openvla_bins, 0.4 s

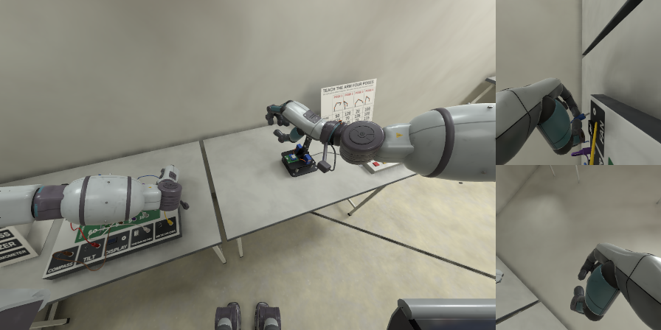R 82 -124 548, -49 5 87, -50 -84 -23, 6, tips 24 39 133, 26 77 135, 9 54 93. L -420 69 798, -78 19 59, -20 83 -53, 0, tips 24 -44 133, 28 -69 135, 9 -56 78. Base. Head 0 51. Camera 741, 0 -63 -78

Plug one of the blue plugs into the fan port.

128 128 128 128 128 128 14 128 128 128 128 128 128 128 128 128 131 131 130 132 128 128 0 128 128 128 128 128 128 128 128 128 128 128 128 128 128
